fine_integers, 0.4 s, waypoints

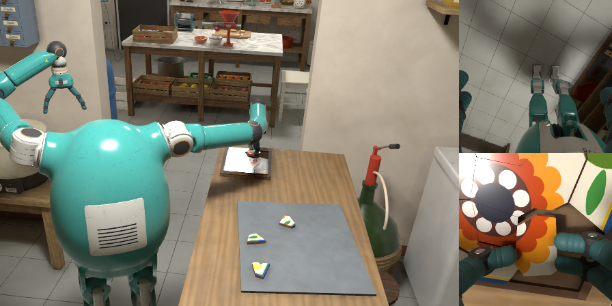R 344 -694 42, 0 0 -100, 98 -19 0, 32, tips 0 -25 130, 12 24 130, -12 25 130. L 421 128 313, 0 0 -100, 0 -100 0, 126, tips 0 75 145, 12 -74 147, -12 -74 147. Base. Camera -1354 58 993, 83 -31 -46, -32 -94 4
34369,-69391,4154,-24197,-19956,8,3244,0,-2515,12962,1152,2405,13038,-1151,2474,13016,42071,12839,31341,-31398,-7,-3,12610,0,7514,14544,1151,-7406,14654,-1152,-7406,14654,0,0,0

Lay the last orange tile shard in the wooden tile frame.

34526,-69375,3721,-24177,-20135,1,1762,0,-1693,12565,1152,1901,12797,-1152,1825,12767,42054,12846,31389,-31403,-1,-18,12610,0,7515,14544,1151,-7406,14654,-1152,-7407,14654,8,0,1
